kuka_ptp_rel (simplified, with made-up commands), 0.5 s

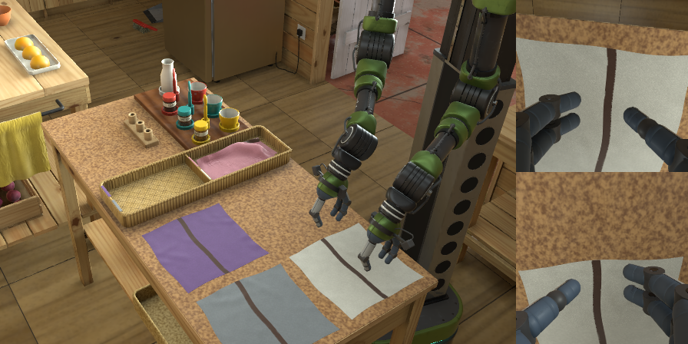R joints -57 17 63 -32 -52 -125, 407 200 78, 0 0 -100, -96 -27 0, 42, tips 0 -30 146, 12 29 147, -12 28 147. L joints 34 -19 102 16 -46 154, 357 384 78, 0 0 -100, 96 27 0, 42, tips 0 30 146, 12 -29 147, -12 -29 147. Torso joints 806. Base. Camera 1033 1278 1183, -28 -74 -61, -94 34 3

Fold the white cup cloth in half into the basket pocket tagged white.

R: PTP_REL {A1 0.04, A2 -0.14, A3 0.22, A4 0.05, A5 -0.03, A6 -0.08}
R: GRIP(41.8)
L: PTP_REL {A1 -0.03, A2 -0.04, A3 0.05, A4 -0.03, A5 0.02, A6 0.04}
L: GRIP(42.0)
SET_base({forward -4.3, left 30.0, turn_left 0.01})
